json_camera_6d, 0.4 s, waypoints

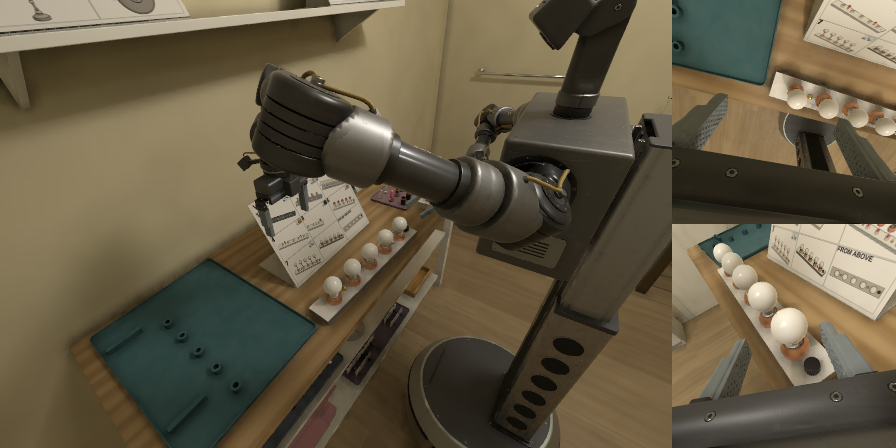R 280 -52 1052, -80 60 -2, -40 -51 76, 72. L -114 -15 714, 7 81 59, 58 -51 63, 110. Base. Camera 722, -7 -81 -59
{"right": {"position": [0.280, -0.052, 1.052], "rotation": [-0.440, -0.621, -0.649, -0.402, -0.511, 0.760], "gripper": 0.072}, "left": {"position": [-0.114, -0.015, 0.714], "rotation": [-0.813, -0.293, 0.503, 0.578, -0.514, 0.634], "gripper": 0.110}, "base": [0.000, 0.000, 0.000]}

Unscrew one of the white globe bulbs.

{"right": {"position": [0.281, -0.043, 1.059], "rotation": [-0.419, -0.654, -0.630, -0.338, -0.531, 0.777], "gripper": 0.072}, "left": {"position": [-0.114, -0.015, 0.714], "rotation": [-0.813, -0.293, 0.503, 0.578, -0.513, 0.635], "gripper": 0.110}, "base": [0.000, 0.000, 0.000]}
